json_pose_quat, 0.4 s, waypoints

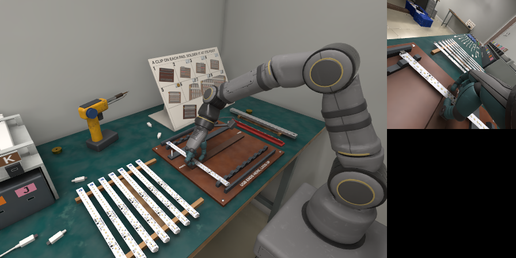R 428 158 7, -9 0 -100, -2 100 0, 12, tips 15 21 90, 15 55 91, 5 38 53. Base. Camera 61 520 450, 62 -59 -52, -68 -74 2
{"arm": {"position": [0.428, 0.158, 0.007], "rotation": [0.045, 0.011, -0.999, -0.001], "gripper": 0.012, "thumb": [0.015, 0.021, 0.090], "index": [0.015, 0.055, 0.091], "middle": [0.005, 0.038, 0.053]}, "base": [0.000, 0.000, 0.000]}

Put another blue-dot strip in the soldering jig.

{"arm": {"position": [0.423, 0.220, 0.043], "rotation": [0.025, 0.006, -1.000, -0.003], "gripper": 0.011, "thumb": [0.015, 0.023, 0.090], "index": [0.014, 0.055, 0.091], "middle": [0.005, 0.037, 0.059]}}
